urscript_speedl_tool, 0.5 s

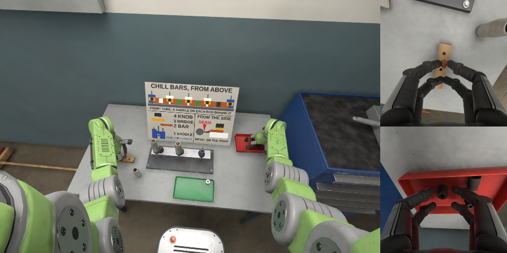R 389 871 494, 7 96 27, -99 5 9, 32, tips 18 -24 146, 18 24 146, -18 24 147, -18 -24 146. L -359 832 400, 0 100 0, 8 0 -100, 9, tips 19 13 146, 18 -12 146, -18 -6 143, -18 6 143. Base. Head 5 55. Camera 1663, 0 82 57, 100 0 0

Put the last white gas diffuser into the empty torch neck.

speedl(in_tool([-0.001, 0.008, -0.075, -0.01, 0.05, 0.00]), a=5) # right
rq_move(190) # right
set_thumb([0.000, 0.000, 0.000]) # right
set_index([0.000, 0.000, 0.000]) # right
set_middle([0.000, 0.000, 0.000]) # right
set_ring([0.000, 0.000, 0.000]) # right
speedl(in_tool([0.000, 0.000, 0.000, 0.00, 0.00, 0.00]), a=5) # left
rq_move(255) # left
set_thumb([0.000, 0.000, 0.000]) # left
set_index([0.000, 0.000, 0.000]) # left
set_middle([0.000, 0.000, 0.000]) # left
set_ring([0.000, 0.000, 0.000]) # left
set_base([0.000, 0.000, 0.000])
set_head([0.00, 0.00])
